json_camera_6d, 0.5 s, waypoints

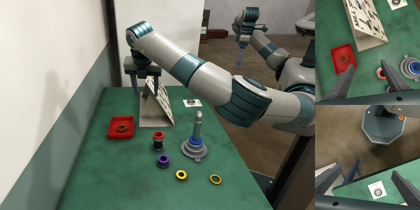R 473 -239 1080, -1 86 51, -43 46 -78, 128. L -46 -53 764, 2 59 81, 99 8 -8, 70. Base. Camera 616, 1 -86 -51
{"right": {"position": [0.473, -0.239, 1.080], "rotation": [0.904, 0.227, -0.362, -0.427, 0.460, -0.778], "gripper": 0.128}, "left": {"position": [-0.046, -0.053, 0.764], "rotation": [0.111, -0.804, 0.584, 0.994, 0.077, -0.083], "gripper": 0.070}, "base": [0.000, 0.000, 0.000]}

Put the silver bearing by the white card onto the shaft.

{"right": {"position": [0.473, -0.238, 1.081], "rotation": [0.904, 0.229, -0.361, -0.427, 0.461, -0.778], "gripper": 0.128}, "left": {"position": [0.121, -0.091, 0.839], "rotation": [0.342, -0.771, 0.537, 0.931, 0.201, -0.305], "gripper": 0.070}, "base": [0.000, 0.000, 0.000]}
